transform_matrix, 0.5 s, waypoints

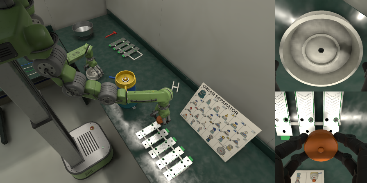R 514 -480 908, 0 0 -100, 0 100 0, 43, tips 19 -29 146, 18 29 146, -18 29 146, -18 -29 146. L 374 290 810, 0 0 -100, -43 90 0, 126, tips 18 86 139, 18 -86 139, -18 -87 139, -18 87 139. Base. Camera 70 -902 1919, 35 54 -77, 83 -56 -2
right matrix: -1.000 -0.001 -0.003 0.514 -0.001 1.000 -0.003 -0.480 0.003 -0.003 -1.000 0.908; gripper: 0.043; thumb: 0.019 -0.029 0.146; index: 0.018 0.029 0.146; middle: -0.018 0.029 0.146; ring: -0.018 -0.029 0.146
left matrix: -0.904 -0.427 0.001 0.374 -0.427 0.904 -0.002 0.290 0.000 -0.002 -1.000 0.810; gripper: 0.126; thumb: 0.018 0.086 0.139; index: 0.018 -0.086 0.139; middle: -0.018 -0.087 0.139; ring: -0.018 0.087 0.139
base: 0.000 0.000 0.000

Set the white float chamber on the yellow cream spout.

right matrix: -1.000 -0.001 -0.003 0.514 -0.001 1.000 -0.002 -0.480 0.003 -0.002 -1.000 0.908; gripper: 0.028; thumb: 0.018 -0.018 0.143; index: 0.020 0.011 0.141; middle: -0.016 0.011 0.141; ring: -0.016 -0.012 0.141
left matrix: -0.904 -0.427 0.001 0.374 -0.427 0.904 -0.002 0.290 0.000 -0.002 -1.000 0.809; gripper: 0.114; thumb: 0.018 0.070 0.147; index: 0.018 -0.068 0.147; middle: -0.018 -0.067 0.147; ring: -0.018 0.067 0.146
